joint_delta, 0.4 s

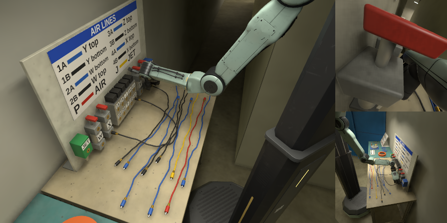R joints -30 20 67 -42 -72 96, 672 188 33, 26 9 -96, 59 -80 8, 0, tips 15 47 127, 24 70 131, 8 55 75, -14 52 67. Torso joints 794. Base. Camera -316 602 762, 66 -36 -66, -48 -88 0

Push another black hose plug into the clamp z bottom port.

R501494514502500491501t508504499i501494497m500500499r500501499 B500500501
